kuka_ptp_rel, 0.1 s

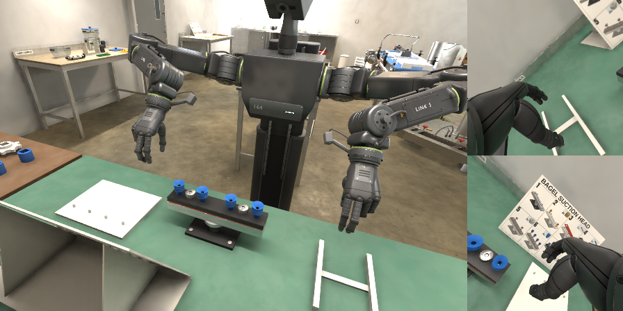R joints 116 58 -113 116 68 -64 65, 536 -224 204, 0 0 -100, 100 -1 0, 50, tips 13 8 104, 20 71 105, 5 71 105, -8 34 55, -18 33 50. L joints 117 61 -121 116 64 -59 66, 533 252 169, 0 0 -100, -100 -4 0, 66, tips 12 0 105, 20 -78 106, 5 -79 105, -8 -34 55, -18 -33 50. Torso joints 698. Base. Camera 1001 157 537, -82 -29 -50, -36 93 5

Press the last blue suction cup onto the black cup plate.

R: PTP_REL {A1 0.02, A2 0.04, A3 0.07, A4 -0.08, A5 0.10, A6 -0.03, A7 -0.15}
R: GRIP(50.7)
L: GRIP(66.0)
